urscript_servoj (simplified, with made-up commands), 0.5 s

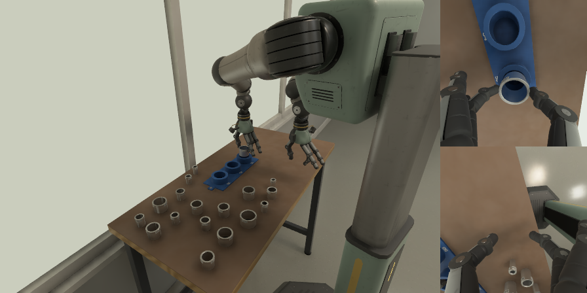R joints 81 31 -126 129 -61 -29 3, 283 -151 86, -2 0 -100, -100 1 2, 54, tips 0 -37 145, 23 103 129, 0 35 147, -23 103 129. L joints 76 -10 -107 51 -71 -1 -27, 540 -70 83, -2 1 -100, 100 0 -2, 48, tips 0 35 145, 23 -85 143, 0 -31 146, -23 -85 143. Torso joints 932. Base. Camera -272 716 645, 71 -55 -44, -63 -77 -5
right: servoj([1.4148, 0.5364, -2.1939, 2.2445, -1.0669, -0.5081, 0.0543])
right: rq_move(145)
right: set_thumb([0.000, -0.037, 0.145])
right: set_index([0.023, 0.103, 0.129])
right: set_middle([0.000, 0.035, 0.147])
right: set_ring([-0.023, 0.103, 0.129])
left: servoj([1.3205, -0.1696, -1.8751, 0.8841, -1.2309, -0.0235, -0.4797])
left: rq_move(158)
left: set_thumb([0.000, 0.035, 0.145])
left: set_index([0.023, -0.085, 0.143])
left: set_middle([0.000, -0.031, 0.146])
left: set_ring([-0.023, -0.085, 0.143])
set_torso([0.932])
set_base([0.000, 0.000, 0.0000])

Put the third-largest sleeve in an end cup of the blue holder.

right: rq_move(146)
right: set_thumb([0.000, -0.036, 0.145])
right: set_index([0.023, 0.103, 0.128])
right: set_ring([-0.023, 0.103, 0.128])
left: servoj([1.2886, -0.1901, -1.8988, 0.8278, -1.2010, -0.0195, -0.5074])
left: rq_move(188)
left: set_thumb([0.000, 0.024, 0.143])
left: set_middle([0.000, -0.015, 0.142])
set_base([0.000, 0.000, -0.0002])
